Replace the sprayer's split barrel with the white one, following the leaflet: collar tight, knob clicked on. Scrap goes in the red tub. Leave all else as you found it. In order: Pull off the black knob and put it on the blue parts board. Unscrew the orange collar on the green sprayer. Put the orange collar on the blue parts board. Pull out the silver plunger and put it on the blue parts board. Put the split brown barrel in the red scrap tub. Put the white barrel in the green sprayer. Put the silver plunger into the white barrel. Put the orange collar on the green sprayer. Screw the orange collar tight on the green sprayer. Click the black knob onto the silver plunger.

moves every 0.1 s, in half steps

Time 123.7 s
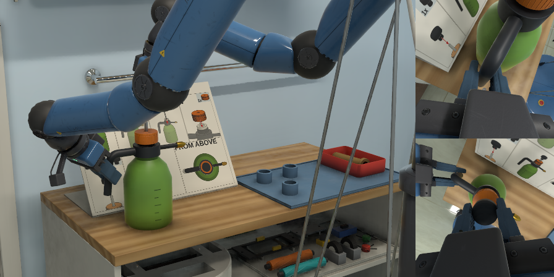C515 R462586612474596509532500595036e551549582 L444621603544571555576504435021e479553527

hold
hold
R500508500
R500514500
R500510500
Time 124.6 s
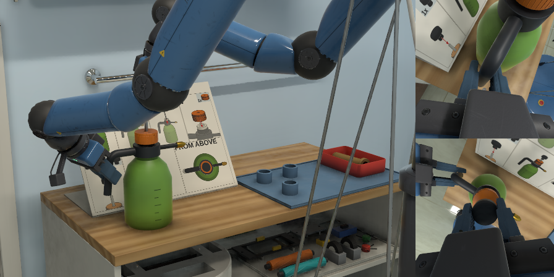C515 R462586612473596509532500595036e551549582 L444621603544571555576504435021e479553527

R500464500
R500476500
hold
hold
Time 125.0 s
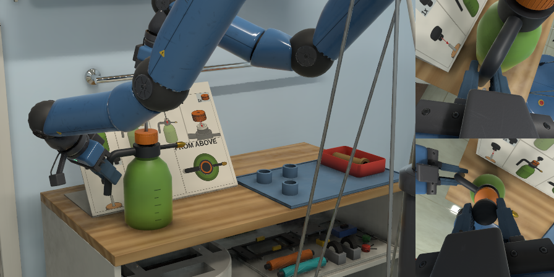C515 R462581612474596509532500595036e550548583 L444621603544571555576504435021e479553527

hold
R500508500
R502518499
R502526499
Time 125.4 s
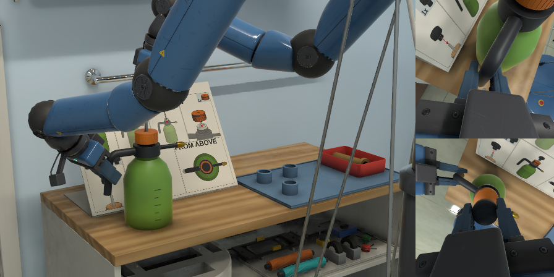C515 R462583612473596509532500595036e550549582 L444621603544571555576504435021e479553527

R501528502
R501524502
R502516499
R502508499
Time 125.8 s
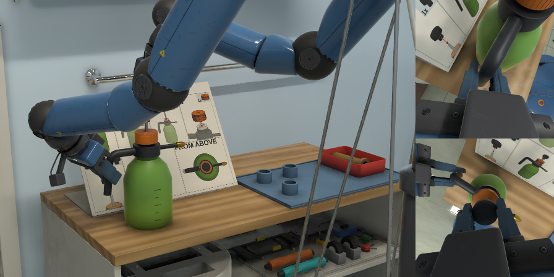C515 R462588612473596509532500595036e551550582 L444621603544571555576504435021e479553527

hold
hold
R500500500500500500534 L500500500500500500523
hold
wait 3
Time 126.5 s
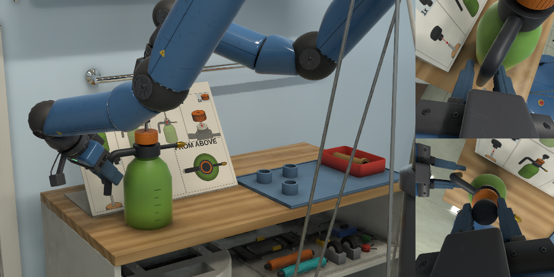C515 R462588612473596509532500595038e551550582 L444621603544571555576504435032e479553527

L500498500
hold
hold
R500490500 L497492493
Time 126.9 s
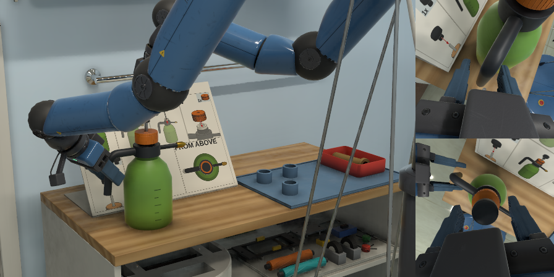C515 R462588612473596509532500595070e551550582 L444621603544571555576504435044e479553527

R500474500 L488478484
R505460497 L476460469
R516454492501500502500 L462442454
R541458485503500507500 L456434446
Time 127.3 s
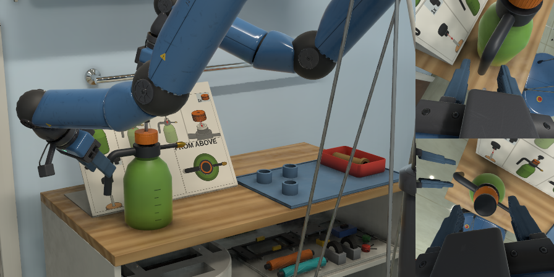C515 R464580612472596509532500595070e551550582 L439613597544571555576504435044e479554523

R574472474506500513500 L459434447
R591484468506500517500 L469444457
R587490469506500517500 L482460471
R567494479503500512500 L490478485
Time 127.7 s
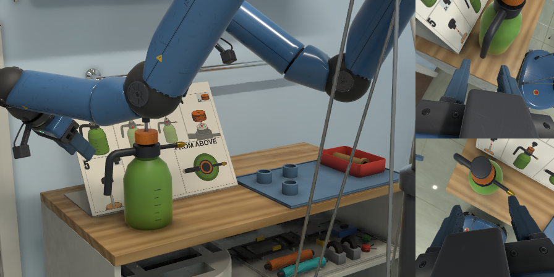C515 R481576605461591513532500595070e569561576 L431601588544571556576504435044e476554519

R545496487502500508500 L495492494
R522498494
R506502499 L498502501
R500502500
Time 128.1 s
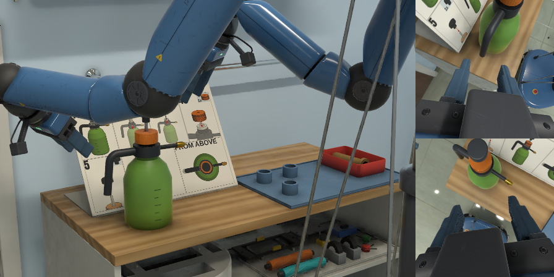C515 R487575604458590514532500595070e576564574 L431600587544571555576504435044e476554519

hold
hold
hold
hold
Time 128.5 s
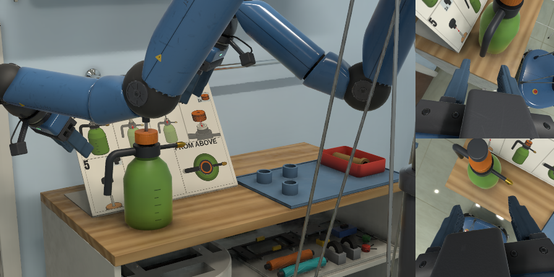C515 R487575604458590514532500595070e576564574 L431600587544571555576504435044e476554519

R502500499 L502498499
hold
hold
hold
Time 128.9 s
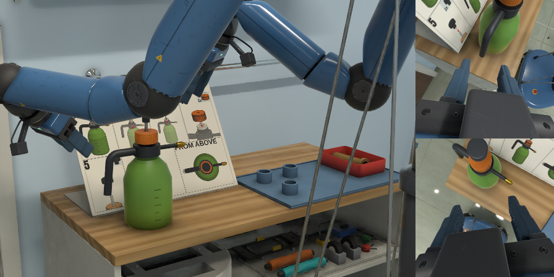C515 R487575604458590514532500595070e576564573 L431600587544571555576504435044e476554519

hold
hold
hold
hold
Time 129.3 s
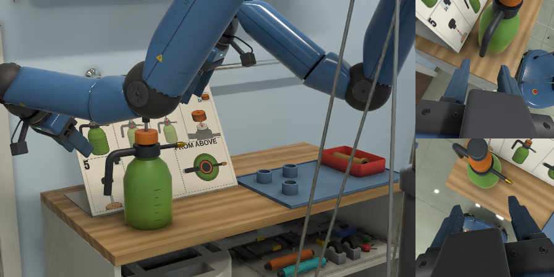C515 R487575604458590514532500595070e576564573 L431600587544571555576504435044e476554519

hold
hold
hold
hold
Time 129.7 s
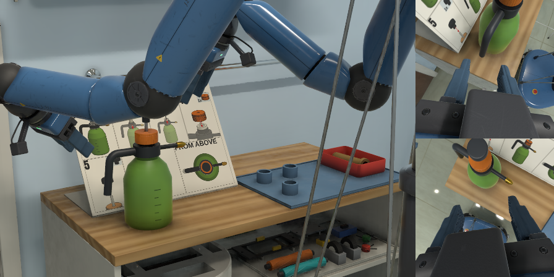C515 R487575604458590514532500595070e576564573 L431600587544571555576504435044e476554519

done
